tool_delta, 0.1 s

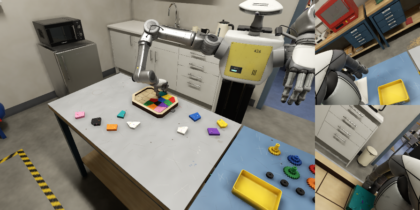R 28 653 1057, 13 99 10, 66 -17 73, 49, tips 13 17 134, 26 82 136, 7 83 136, -11 46 60. L 432 304 510, 0 100 0, 42 0 91, 104, tips 9 10 133, 25 -112 135, 7 -113 135, -11 -113 131. Base. Camera 1543, 0 58 81, 100 0 0

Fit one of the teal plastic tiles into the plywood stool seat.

R500500500500500500504t500498500i500503500m500503500r500500500 L500500500 B500500500
